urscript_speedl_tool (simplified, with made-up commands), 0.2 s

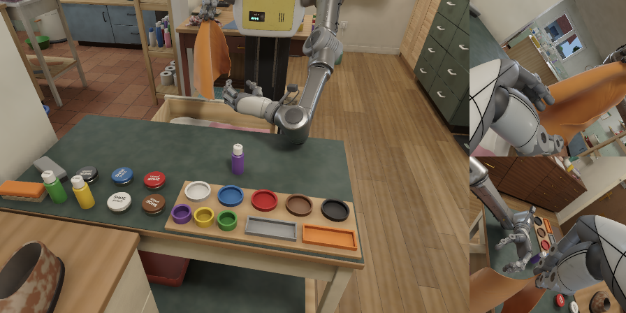R -78 234 958, -7 98 -18, 63 -10 -77, 0, tips 17 42 136, 27 53 135, 6 53 137, -11 52 131. L 16 420 884, -24 -9 97, 97 0 25, 45, tips 14 -20 134, 25 -82 135, 6 -81 135, -11 -82 132. Base. Camera 1376, 0 63 78, 100 0 0

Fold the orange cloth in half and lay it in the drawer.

right: speedl(in_tool([0.000, 0.000, 0.000, 0.00, 0.00, 0.00]), a=5)
right: rq_move(255)
right: set_thumb([0.000, 0.000, -0.005])
right: set_index([0.000, 0.000, 0.000])
right: set_middle([0.000, 0.000, 0.000])
right: set_ring([0.000, 0.000, 0.000])
left: speedl(in_tool([-0.007, -0.034, 0.056, -0.07, 0.00, -0.02]), a=5)
left: rq_move(146)
left: set_thumb([0.000, 0.000, 0.000])
left: set_index([0.000, 0.000, 0.000])
left: set_middle([0.000, 0.000, 0.000])
left: set_ring([0.000, 0.000, 0.000])
set_base([0.000, 0.000, 0.00])
